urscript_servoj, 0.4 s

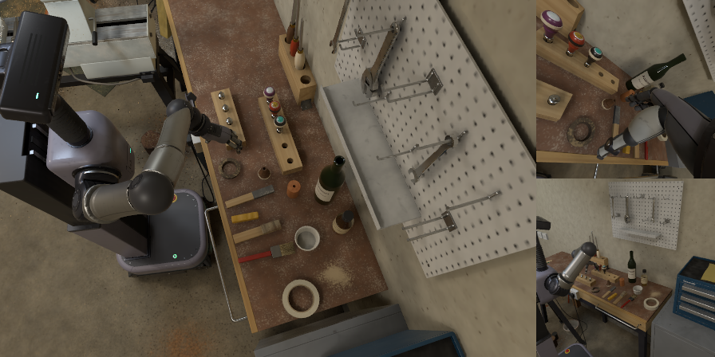R joints 138 19 63 125 89 74 -65, 403 22 190, -1 -1 -100, 96 -27 -1, 81, tips 13 -10 103, 18 89 104, 3 89 105, -11 90 102. Torso joints 786. Camera 472 -510 1255, 4 35 -94, 99 -13 0
servoj([2.4010, 0.3248, 1.0983, 2.1749, 1.5563, 1.2904, -1.1310])
rq_move(0)
set_thumb([0.013, -0.010, 0.103])
set_index([0.018, 0.089, 0.104])
set_middle([0.003, 0.089, 0.105])
set_ring([-0.011, 0.090, 0.102])
set_torso([0.786])

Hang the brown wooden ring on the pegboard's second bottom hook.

servoj([2.2342, 0.2420, 0.9083, 2.2338, 1.2464, 1.1925, -0.8639])
